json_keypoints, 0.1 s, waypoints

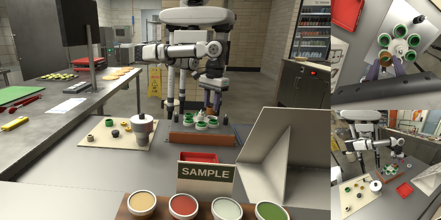R 666 222 144, -1 0 -100, -51 -86 1, 36. Base. Camera 1449 338 418, -87 -35 -36, -38 93 1
{"arm": {"points": [667.5, 222.1, 264.1, 680.5, 246.0, 144.0, 652.3, 198.0, 144.3]}, "base": [0.0, 0.0, 0.000]}

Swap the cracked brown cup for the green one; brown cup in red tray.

{"arm": {"points": [769.4, 223.6, 234.5, 773.3, 246.2, 114.5, 764.6, 201.5, 114.4]}, "base": [-0.2, 0.1, 0.000]}
